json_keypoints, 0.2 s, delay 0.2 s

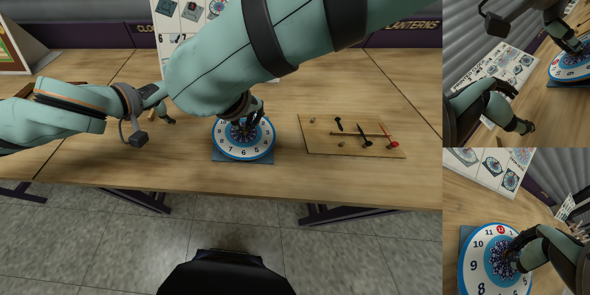R 511 -13 46, 1 -1 -100, 67 -74 1, 17, tips 13 27 103, 21 56 105, 5 58 105. L 549 155 62, 36 -19 -91, -82 41 -41, 60, tips 13 -3 104, 18 -75 105, 4 -75 105. Base. Camera 274 11 323, 53 8 -84, 10 -99 -4
{"right": {"points": [509.8, -11.5, 166.1, 498.6, 1.1, 45.8, 523.5, -26.6, 46.4], "thumb": [13.1, 27.4, 102.9], "index": [20.5, 56.2, 105.1], "middle": [5.2, 58.2, 104.8]}, "left": {"points": [505.9, 177.2, 171.6, 516.6, 171.0, 45.8, 581.5, 138.2, 78.1], "thumb": [12.7, -3.2, 104.4], "index": [17.6, -75.5, 105.1], "middle": [3.7, -75.3, 105.0]}, "base": [0.0, 0.0, 0.000]}

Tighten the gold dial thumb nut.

{"right": {"points": [511.2, -11.5, 162.4, 485.0, -0.8, 42.5, 536.4, -22.3, 42.3], "thumb": [12.8, 13.6, 104.4], "index": [19.5, 61.3, 105.5], "middle": [5.1, 60.9, 105.4]}, "left": {"points": [506.3, 177.4, 171.5, 516.9, 171.2, 45.6, 582.0, 138.3, 78.0], "thumb": [12.7, -3.2, 104.3], "index": [18.4, -75.9, 105.1], "middle": [3.7, -74.4, 105.0]}}
